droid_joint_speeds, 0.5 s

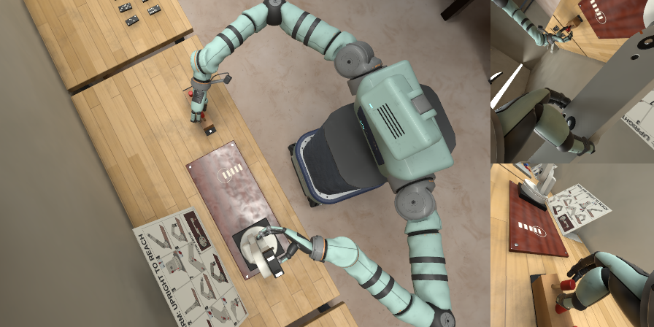R joints 64 75 -41 88 123 -62 -11, 616 -282 879, 6 16 -98, 67 72 16, 33, tips 13 17 105, 17 62 106, 3 62 106. L joints 78 96 -47 135 27 -38 8, 566 205 1113, 99 14 0, -14 99 0, 66, tips 13 0 104, 18 -79 106, 4 -79 105. Torso joints 141. Base. Camera 591 94 2055, -5 -14 -99, -94 34 0

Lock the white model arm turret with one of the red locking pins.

[0.01, -0.01, 0.00, 0.00, -0.01, 0.00, 0.01, 0.84, 0.000, 0.018, 0.000, 0.000, -0.017, -0.002, 0.000, -0.019, -0.002, 0.00, 0.00, 0.00, 0.00, 0.00, 0.00, 0.00, 0.37, 0.000, 0.000, 0.000, 0.000, 0.000, 0.000, 0.000, 0.000, 0.000, 0.000, 0.000, 0.000, 0.000]
